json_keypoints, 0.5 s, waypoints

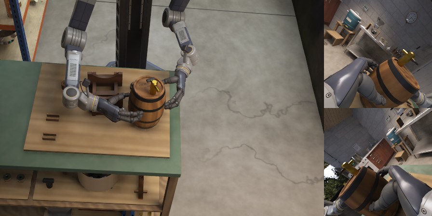R 597 -145 142, -26 95 -15, 96 26 -1, 91, tips 8 -6 123, 23 100 124, 5 101 125, -10 41 62, -21 40 56. L 568 -33 138, 29 -94 -16, -96 -29 0, 92, tips 6 9 122, 20 -99 125, 3 -98 125, -13 -93 121, -27 -89 109. Base. Camera 1606 -399 1543, -56 20 -80, 22 97 9
{"right": {"points": [628.9, -259.7, 160.1, 543.7, -160.0, 142.7, 651.0, -130.5, 141.9], "thumb": [7.9, -5.9, 123.0], "index": [22.9, 100.0, 124.4], "middle": [4.6, 100.8, 124.8], "ring": [-9.7, 41.3, 62.3], "little": [-21.0, 40.1, 56.3]}, "left": {"points": [533.5, 80.7, 156.5, 514.3, -49.1, 137.8, 621.8, -16.3, 137.5], "thumb": [5.5, 8.6, 122.2], "index": [19.8, -99.3, 124.6], "middle": [3.0, -98.3, 124.5], "ring": [-12.8, -92.8, 121.3], "little": [-27.3, -89.1, 109.2]}, "base": [0.0, 0.0, 0.000]}

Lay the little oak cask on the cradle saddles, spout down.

{"right": {"points": [624.3, -245.9, 185.8, 544.8, -144.9, 172.5, 637.0, -118.5, 168.3], "thumb": [15.5, 7.1, 125.5], "index": [23.6, 92.1, 126.1], "middle": [5.8, 92.8, 125.8], "ring": [-9.8, 41.3, 62.4], "little": [-20.6, 40.1, 56.3]}, "left": {"points": [536.0, 66.3, 189.2, 521.0, -61.4, 173.4, 614.6, -34.7, 168.8], "thumb": [15.1, -7.3, 125.3], "index": [21.0, -92.2, 126.1], "middle": [4.1, -94.4, 125.3], "ring": [-12.5, -90.2, 121.6], "little": [-27.9, -91.6, 107.9]}}
